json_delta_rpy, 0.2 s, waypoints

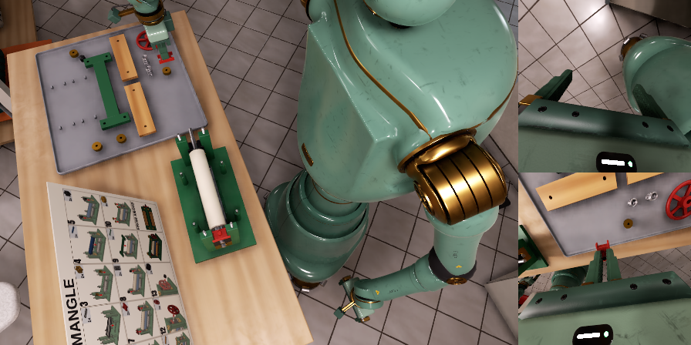R 397 -411 1027, -1 -1 -100, 0 -100 1, 9. L 75 343 521, 1 0 -100, 0 -100 0, 110. Base. Camera 402 331 1765, -15 -39 -91, -94 35 1

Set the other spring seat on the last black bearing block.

{"right": {"position": {"x": -1.9, "y": 165.0, "z": 44.7}, "rotation": {"roll": 0.7, "pitch": -0.5, "yaw": 2.1}, "grip": 0.05}, "left": {"position": {"x": -0.4, "y": 0.2, "z": 0.4}, "rotation": {"roll": -0.2, "pitch": 0.5, "yaw": 0.0}}, "base": {"forward": 0.1, "left": 0.2, "turn_left": 0.0}}
